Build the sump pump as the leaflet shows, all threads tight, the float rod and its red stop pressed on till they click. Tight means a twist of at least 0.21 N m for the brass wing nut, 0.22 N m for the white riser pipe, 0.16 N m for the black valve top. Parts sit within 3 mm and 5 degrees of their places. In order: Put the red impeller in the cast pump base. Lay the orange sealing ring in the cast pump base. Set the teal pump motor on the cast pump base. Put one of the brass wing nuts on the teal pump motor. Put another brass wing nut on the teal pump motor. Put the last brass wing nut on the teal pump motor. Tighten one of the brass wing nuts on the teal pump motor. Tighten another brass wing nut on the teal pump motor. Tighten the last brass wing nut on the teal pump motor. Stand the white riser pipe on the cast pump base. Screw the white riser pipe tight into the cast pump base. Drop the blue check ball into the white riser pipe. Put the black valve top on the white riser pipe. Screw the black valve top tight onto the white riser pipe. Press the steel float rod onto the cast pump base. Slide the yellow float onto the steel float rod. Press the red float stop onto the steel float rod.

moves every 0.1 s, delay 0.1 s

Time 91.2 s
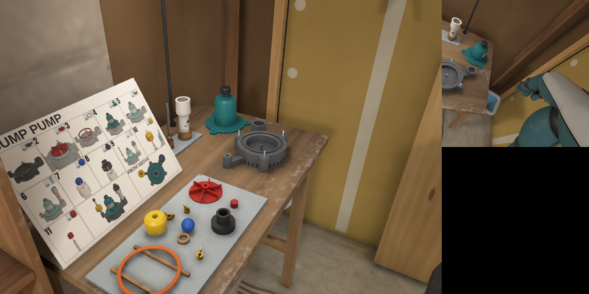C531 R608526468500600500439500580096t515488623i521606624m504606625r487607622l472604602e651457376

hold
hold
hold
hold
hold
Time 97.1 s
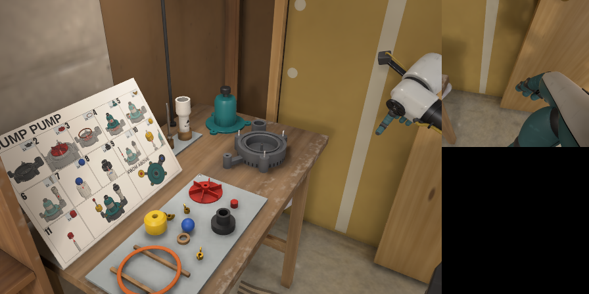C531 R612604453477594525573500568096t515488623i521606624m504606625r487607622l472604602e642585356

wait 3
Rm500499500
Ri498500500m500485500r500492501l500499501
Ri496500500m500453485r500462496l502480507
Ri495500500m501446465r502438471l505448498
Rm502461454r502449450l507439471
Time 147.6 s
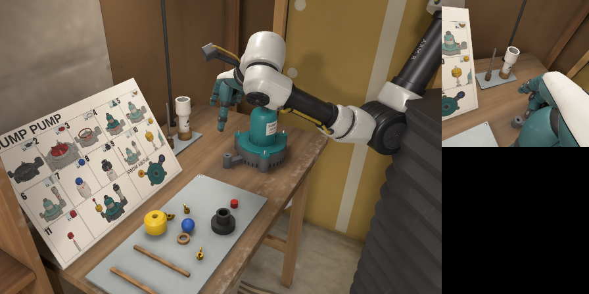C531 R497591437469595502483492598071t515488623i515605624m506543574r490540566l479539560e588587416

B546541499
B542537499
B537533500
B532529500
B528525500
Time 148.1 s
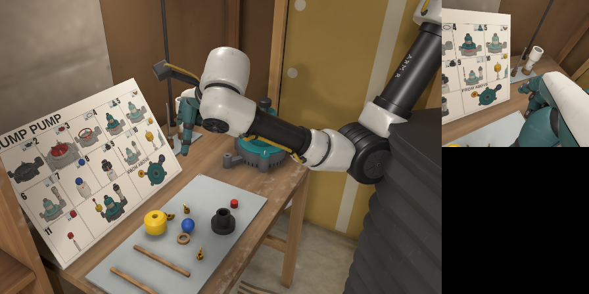C531 R480591414469595502483492598071t515488623i515605624m506543574r490540566l479539560e570587391

B521518500
B514512500
B506506500
hold
hold
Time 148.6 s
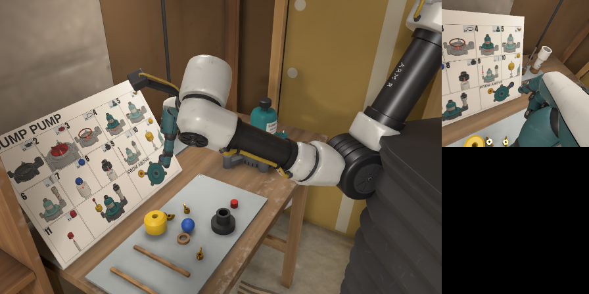C531 R473591405469595503483492598071t515488623i515605624m506543574r490540566l479539560e563587381

hold
hold
hold
hold
hold
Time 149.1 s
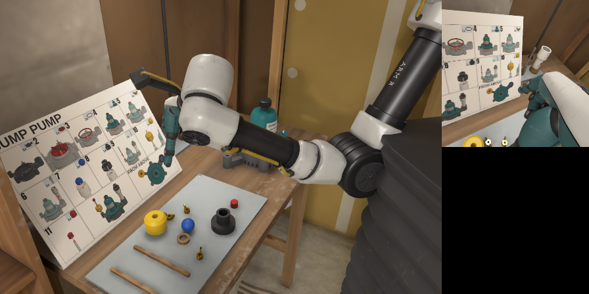C531 R474591405469595502483492598071t515488623i515605624m506543574r490540566l479539560e563587381

hold
R501511501500501498500t501505501i500498501
R499526503499502495500t501511501i500489501
R497541505499504492500t500513501i500488501
R496548506498504490500t500509500i500487496
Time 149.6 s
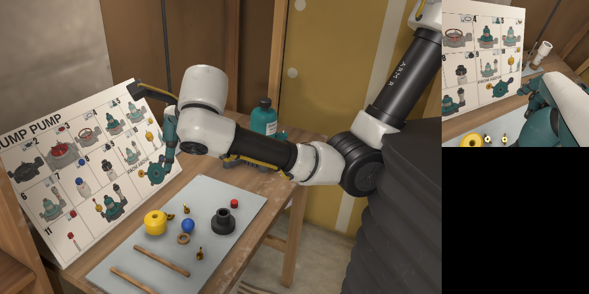C531 R473598406473596502485493599059t516496624i515597625m506543574r490540566l479539560e563587382

R496553506498504489500t500509496i500487488
R496555507498505489500t500511488i500487483
R497553507499505489500t500511483i501490487
R497550506499504490500t500508487i501490495
R497542505499503492500t501511493i501490499
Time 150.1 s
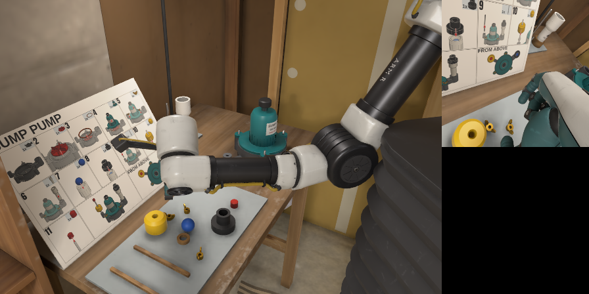C531 R472625410492600501492498600030t516514610i516576608m506543574r490540566l479539560e559586387

R498532503499503494500t501510498i500495500
R500517502t501504499i501496500
Ri500498500
R502499500500500500500t500499500
Rt500503500
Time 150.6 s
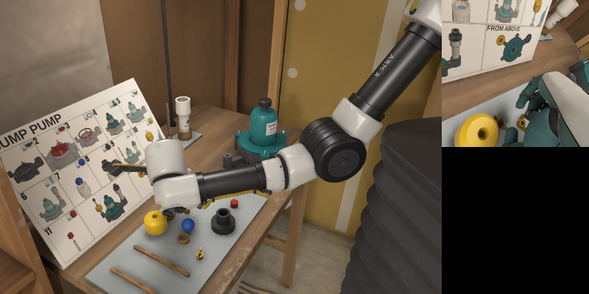C531 R471637411499600500495500600018t517523606i517567608m506543574r490540566l479539560e553583387

Rt500504500
R501498499500497500500t500501499i500498499l500500499
R502498500500492500500t500502499i501495498m500500497r500500498l500500498
R504498501500487500500t501500500i500499500m500501500r499500500l501500500
R505498502500484500500t500503500i500498500m500500499r500500499l500500499
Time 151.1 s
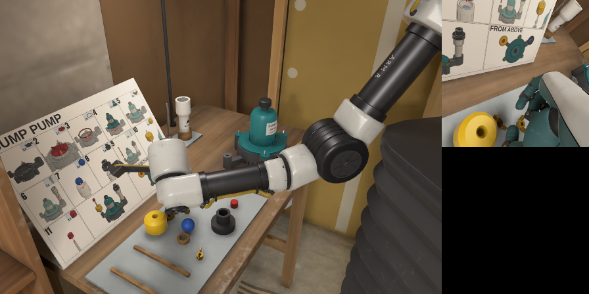C531 R471637411500600500488500599013t517526606i518564607m506543572r490540565l479539559e555584388

R506499502500482500500t500501501i499502501m500500502r500500501l500500501
R505499502500480500500
R505499502500480500500t500499500i500502500
R505498502500480500500i500501500
R505499502500480501500
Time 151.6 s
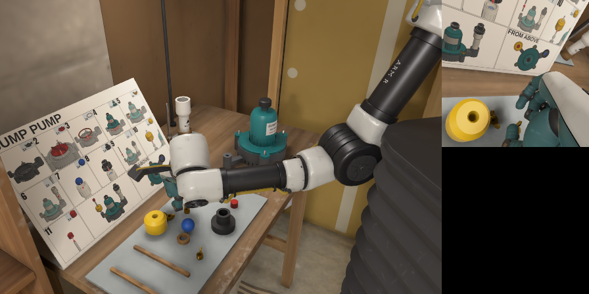C531 R473637413500600500457500590013t517527606i517567608m506543574r490540566l478539560e564589392

R505499503500480501500
R505499502500481500500
R505499502500481500500
R505499502500481500500
R505499502500480500500
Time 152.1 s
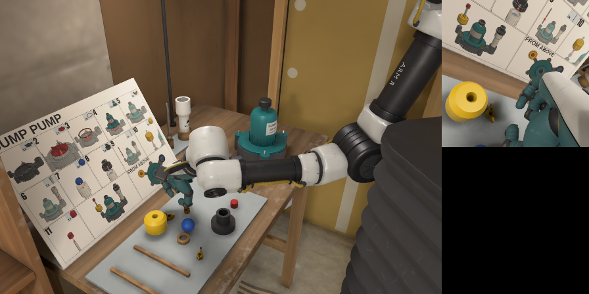C531 R476637414500600500430500571013t517527606i517567608m506543574r490540566l478539560e573592398

R505499502500480500500
R505499502500481500500
R505499503500481501500
R504499502499480500500
R505499502500481500500
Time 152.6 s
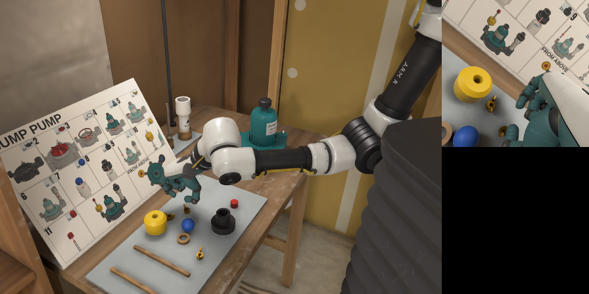C531 R478637416500600500410500544013t517527606i517567608m506543574r490540566l478539560e580592407

R504499502500480500500
R505500502500481500500
R504499502499481500500
R504499502499483500500
R503499501500487500500
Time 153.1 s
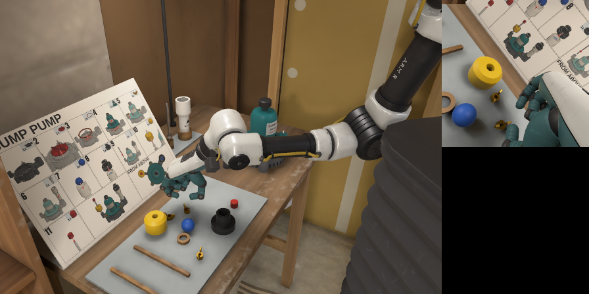C531 R480638417500600500401500512013t517527606i517567608m506543574r490540566l478539560e584591417

R502506500500491500500
R502518500500495500500
R502525500
R501523499500499500500
R500516499
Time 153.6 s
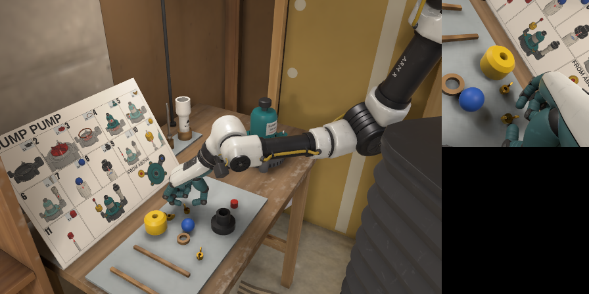C531 R481645418501600500400501500013t517527606i517567608m506543574r490540566l478539560e584590420

R500509499
R500504499
R500500499
hold
Rt500505500i500495500
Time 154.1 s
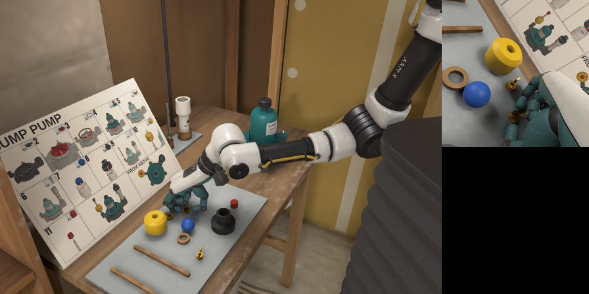C531 R480649418500600500400500499013t517527606i517567608m506543574r490540566l478539560e584591418

hold
Ri501495500
Ri501495500
Ri501495500
Rt500502500i500495500
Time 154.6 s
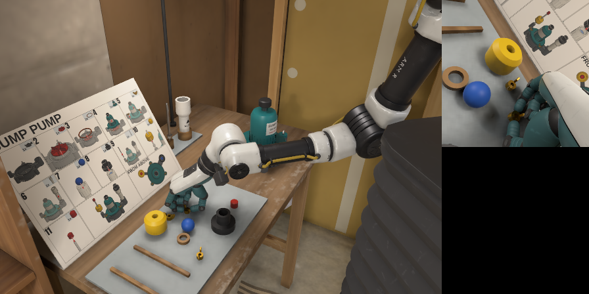C531 R481649418500600500400500500005t517532606i518560608m506543574r490540566l478539560e584591418

Rt501501500i500499499
Rt501501499i500498498m500500499r500500499l500500499
Rt501503498i501496497m500500497r500500497l501500497
hold
Rt500504498i501495498m500500497r500500497l501501497
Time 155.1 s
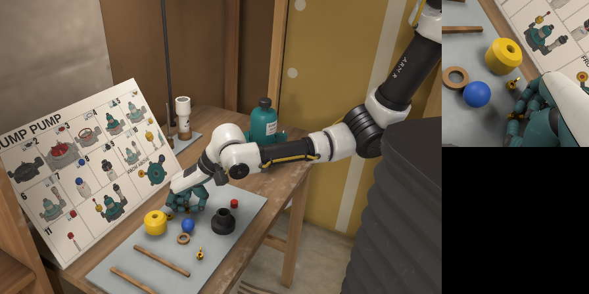C531 R481649418500600500400500500003t518533606i519558607m506543572r490540564l479539558e584591418

Rm500500497r500500497
Rm500500497r500500497l500500498
Rm500500497r500500497l500500498
hold
R499498499m500500497r500501497l500501498
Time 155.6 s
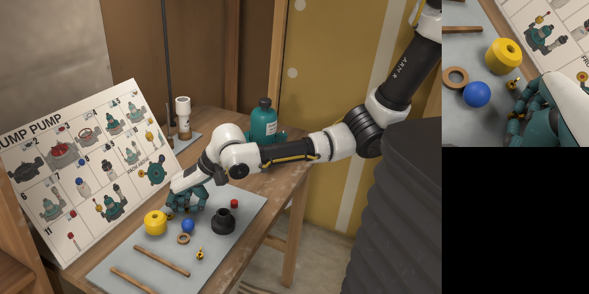C531 R481649418500600500400500500002t518534605i519558608m506543568r490540560l479540554e584591418

hold
Rt499502499m500500497l500501498
Rm500501498r500501499
hold
R501495499
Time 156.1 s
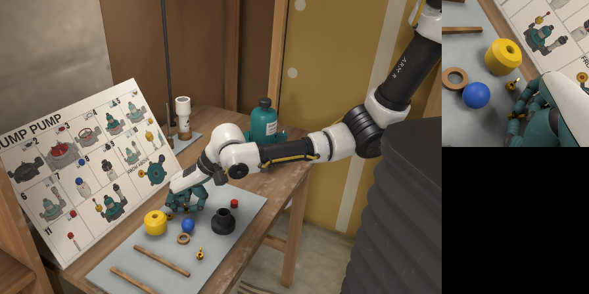C531 R480649418500600500400500500002t518534606i519559608m506544564r490541557l478541551e584591418

R501489499i501494497m500501499r499501499
R500484499
R500483499
R500487499
R501493500
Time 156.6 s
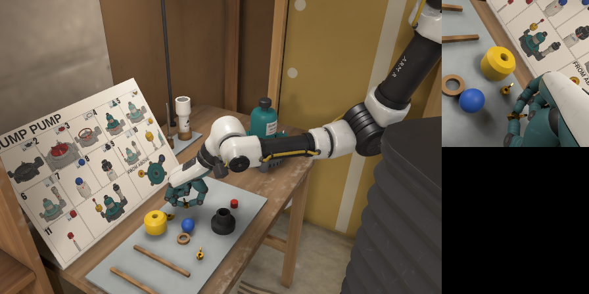C531 R480643417500600500400500500003t517534606i519558608m506545563r490542556l478541551e584590420

hold
hold
hold
R504496511500496500500
R508493525500491500500
R512490539500486500500
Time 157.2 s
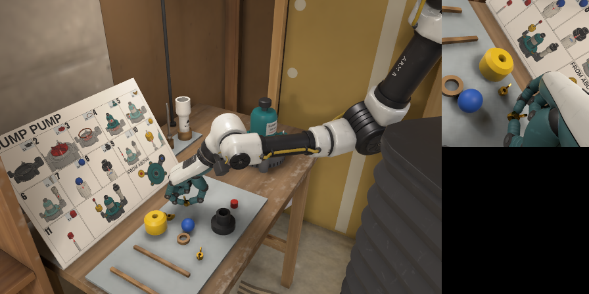C531 R481642419500600500400500498003t517534606i519558608m506545563r490542556l478541551e585589422

R515488547500483500500
R518487551500481500500
R520486551500481500500
R520486548499481500500
R520487547499482500500
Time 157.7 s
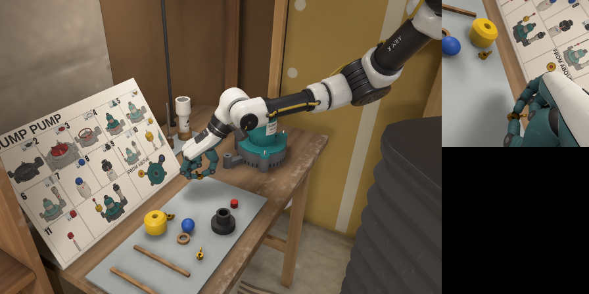C531 R488638442500600500405500470003t517534606i519558608m506545563r490542556l478541551e589571453

R519488544499484500500
R519489541500485500500
R519489538500485500500
R520488539500485499500
R520488539500485499500
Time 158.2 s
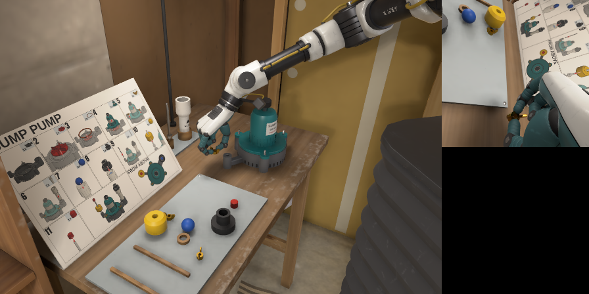C531 R498633464500600501417500444003t517534606i519558608m506545563r490542556l478541551e585542471

R523487542499483499500
R526487544499482500500
R528486544499481500500
R528487541499482500500
R523496531499487499500
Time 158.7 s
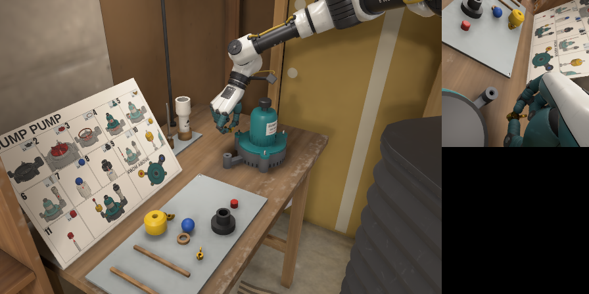C531 R509627486499600501436500423003t517534606i519558608m506545563r490542556l478541551e579534473

R517506518500492499500
R510509505500495499500
R504504499
hold
hold
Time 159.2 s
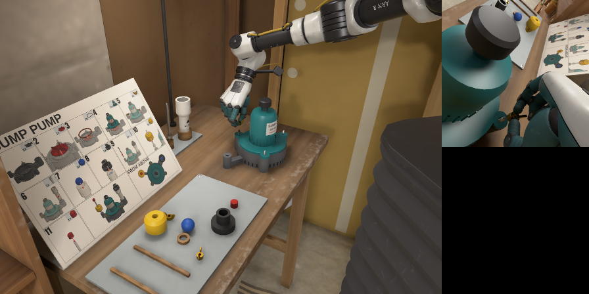C531 R515628496499600500448499415003t517534606i519558608m506545563r490542556l478541551e575543469

hold
hold
hold
R502497496
hold
hold
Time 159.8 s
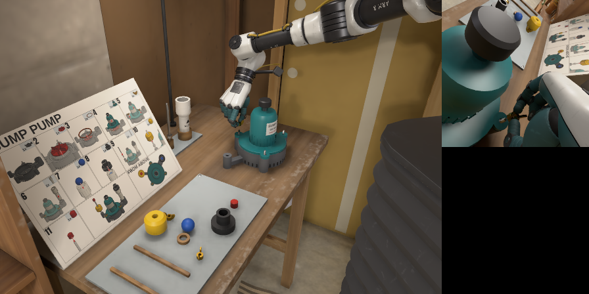C531 R516629496500600500448500415003t517534606i519558608m506545563r490542556l478541551e576543469

R501497497
hold
hold
R501502497502500500500
R502507497503500499500
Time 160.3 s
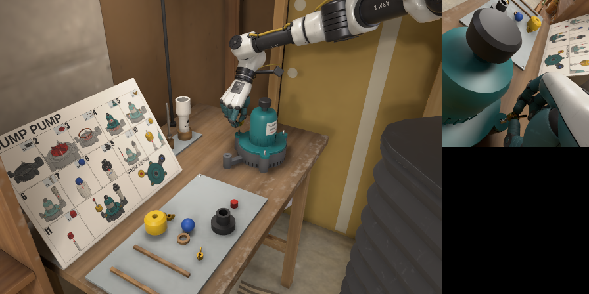C531 R516629496500600500448500415003t517534606i519558608m506545563r490542556l478541551e576542470

R502508497
R501505497
R501504497
R501503497
R501503498
